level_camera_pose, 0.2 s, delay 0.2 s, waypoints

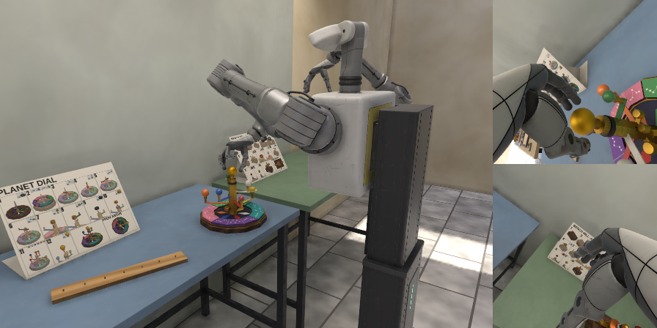R 336 90 1671, 0 100 0, -80 0 60, 104, tips 9 -10 133, 25 112 135, 7 113 135, -11 113 131. L -62 383 1379, -19 88 -43, 98 14 -15, 53, tips 13 -16 134, 26 -85 135, 7 -86 135, -11 -44 71. Base. Camera 611, 0 26 97, 100 1 0
R584523668500600500420500560104t500500500i500500500m500500500r500500500 L484596595481588457598514485053t500500500i500500500m500500500r500500500 B500500500

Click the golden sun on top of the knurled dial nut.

R584522668500600500420500560104 L490585593481588457598514485058t500503500i500497501m500497500r500500501
